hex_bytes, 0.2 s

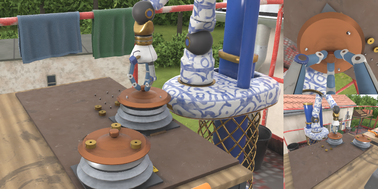R 9 407 1133, 1 100 -1, -62 1 79, 18, tips 0 -16 146, 15 8 146, -15 9 146. Base. Camera 1361, 0 36 93, 100 0 0

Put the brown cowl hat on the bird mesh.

7FF803830800800800FA6800800800800800800800800800800800800
